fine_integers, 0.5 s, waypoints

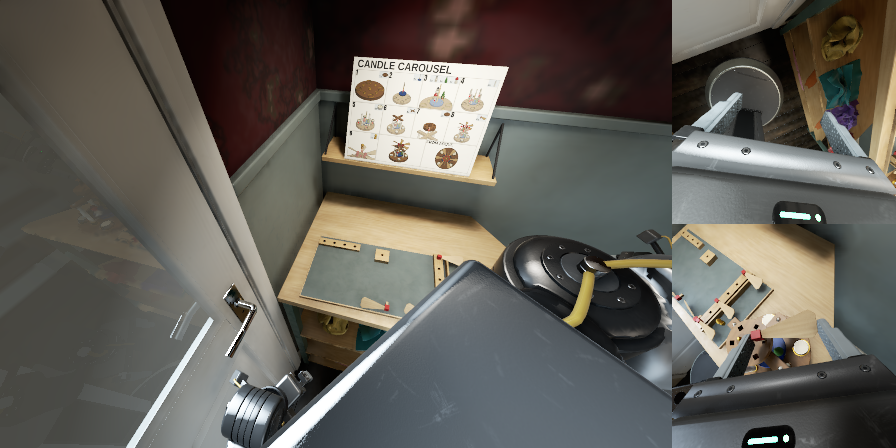R -5 -773 200, 70 0 -72, 0 -100 0, 88. L 252 -18 60, 13 -22 -97, 7 -97 23, 110. Base. Head -38 47. Camera 112 -49 749, 54 -42 -73, -62 -79 0
-548,-77339,20014,29081,-15,11820,8842,25232,-1822,5968,29042,1300,1797,11000,0,0,0,-6645,8137

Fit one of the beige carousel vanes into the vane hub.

-1356,-77067,19958,28554,-1958,11582,8576,25265,-1830,5974,29022,1226,1859,11000,-5,-11,-2,-6642,8138
